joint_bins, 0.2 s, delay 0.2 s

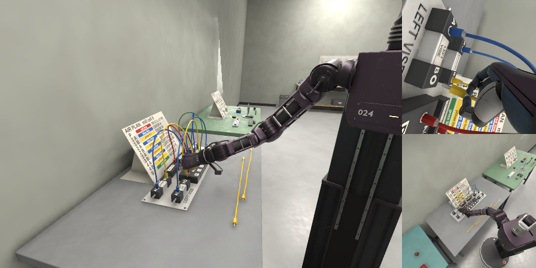R joints -11 37 13 83 -24 -49 9, 350 -596 107, -22 -80 -56, 97 -26 0, 0, tips 15 30 90, 16 45 92, 5 38 52, -9 36 47, -18 35 42. Torso joints 863. Base. Camera 886 37 541, -68 -67 -31, -71 71 2

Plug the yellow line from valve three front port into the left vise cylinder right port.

133 127 127 117 123 135 131 0 128 128 128 128 128 128 128 128 128 128 128 128 128 128 128 128 128 128 128
